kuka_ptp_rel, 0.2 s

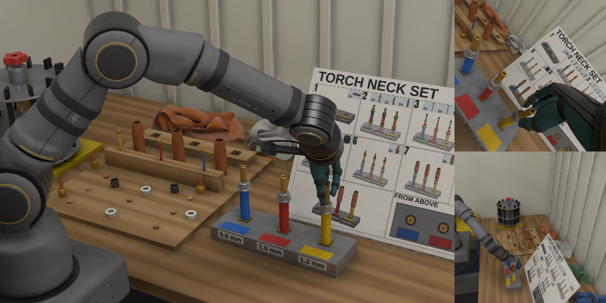R joints 56 34 6 90 42 44 -86, 444 -329 133, 0 0 -100, 99 12 0, 19, tips 11 25 105, 19 58 107, 2 56 105. Torso joints 561. Base. Camera -610 -789 792, 76 47 -45, 51 -86 -5

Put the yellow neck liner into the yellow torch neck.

PTP_REL {A1 -0.41, A2 -1.26, A3 -0.43, A4 -0.83, A5 -0.89, A6 1.61, A7 1.77}
GRIP(35.3)
SET_thumb({thumb_x 0.9, thumb_y -9.3, thumb_z -1.1})
SET_index({index_x -1.0, index_y 4.2, index_z -1.0})
SET_middle({middle_x 1.0, middle_y 8.5, middle_z -0.1})
